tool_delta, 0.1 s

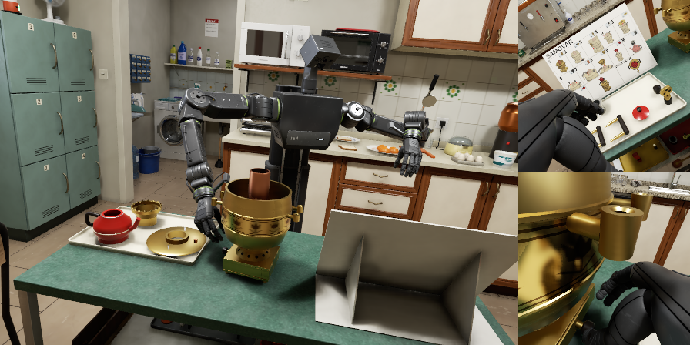R -73 448 845, 56 82 -12, -23 1 -97, 36, tips 13 15 104, 20 64 105, 6 64 105, -8 34 55, -18 33 50. L 529 274 1104, -21 98 3, 11 -1 99, 81, tips 13 10 103, 18 -89 104, 3 -90 105, -11 -90 102, -24 -88 86. Base. Camera 532, 2 29 96, 100 -8 0

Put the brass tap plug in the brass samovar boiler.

R501499499t500500500i500500500m500500500r500500500l500500500 L501500500500500501500 B500500500
